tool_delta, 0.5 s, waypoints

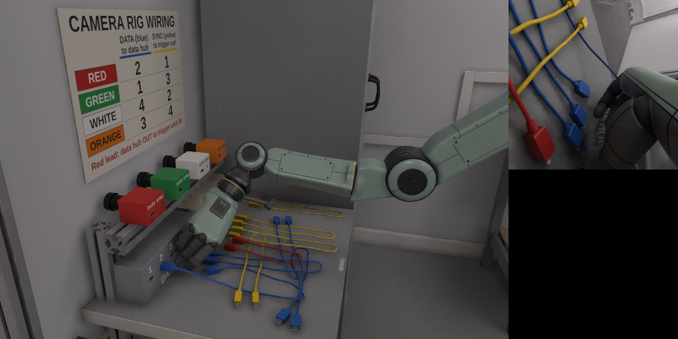R -142 504 755, -57 82 7, -17 -3 -98, 13, tips 23 33 128, 23 79 130, 8 52 89, -13 49 79. Camera 512, 0 36 93, 100 0 0

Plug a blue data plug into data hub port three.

R520491490500500500501t500500500i500500500m500500500r500500500
